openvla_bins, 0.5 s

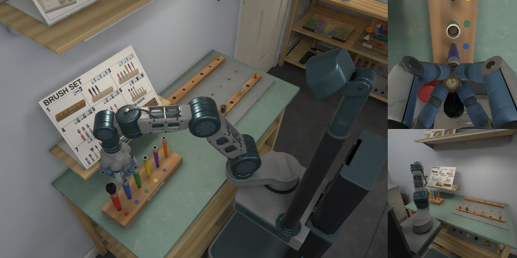R -258 160 1139, 0 65 76, 18 75 -64, 19, tips 0 -18 156, 18 0 156, 0 20 156, -20 0 156. Base. Camera 1184, 0 -65 -76

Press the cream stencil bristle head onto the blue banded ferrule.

130 129 130 128 128 128 7 128 128 128 128 128 128 128 127 127 129 128 127 128 128 128
